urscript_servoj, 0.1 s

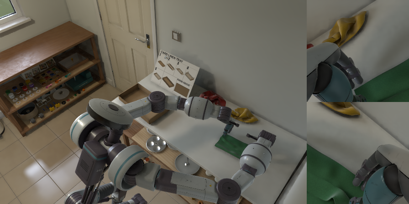R joints 122 65 -89 73 89 -62 0, 835 -575 844, -20 -3 -98, 97 14 -20, 24, tips 21 36 153, 30 81 154, 6 80 155. L joints 123 -13 -91 52 65 -81 76, 839 -333 844, -20 -3 -98, -97 -14 20, 25, tips 21 -36 153, 30 -80 155, 6 -81 154. Torso joints 305. Base. Camera -260 -816 2293, 47 53 -71, 71 -70 -6
servoj([2.1294, 1.1377, -1.5532, 1.2769, 1.5590, -1.0895, -0.0031]) # right
rq_move(203) # right
set_thumb([0.021, 0.036, 0.153]) # right
set_index([0.030, 0.081, 0.154]) # right
set_middle([0.006, 0.080, 0.155]) # right
servoj([2.1534, -0.2351, -1.5914, 0.9069, 1.1277, -1.4224, 1.3197]) # left
rq_move(202) # left
set_thumb([0.021, -0.036, 0.153]) # left
set_index([0.030, -0.080, 0.155]) # left
set_middle([0.006, -0.081, 0.154]) # left
set_torso([0.305])
set_base([0.000, 0.000, 0.0000])

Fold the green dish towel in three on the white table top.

servoj([2.1278, 1.1392, -1.5556, 1.2790, 1.5586, -1.0150, -0.0023]) # right
rq_move(196) # right
set_thumb([0.021, 0.034, 0.153]) # right
set_index([0.030, 0.083, 0.154]) # right
set_middle([0.006, 0.082, 0.155]) # right
servoj([2.1636, -0.2252, -1.6151, 0.9393, 1.0772, -1.4023, 1.3576]) # left
rq_move(196) # left
set_thumb([0.021, -0.034, 0.153]) # left
set_index([0.030, -0.082, 0.154]) # left
set_middle([0.006, -0.082, 0.154]) # left
set_base([0.000, 0.000, 0.0002])
